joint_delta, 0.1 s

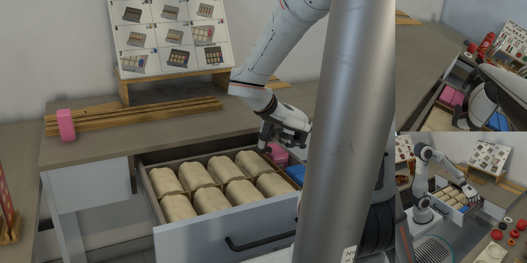R joints 4 4 132 -74 58 116, 498 -176 95, 16 -7 -98, 0 -100 7, 33, tips 22 29 160, 22 104 161, 9 62 106, -14 57 94, -30 55 84. Torso joints 390. Base. Camera -231 335 583, 85 -30 -44, -34 -94 -1

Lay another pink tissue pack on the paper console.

R497506501496499509501t500500500i500500500m500500500r500500499l500500500 B500500500
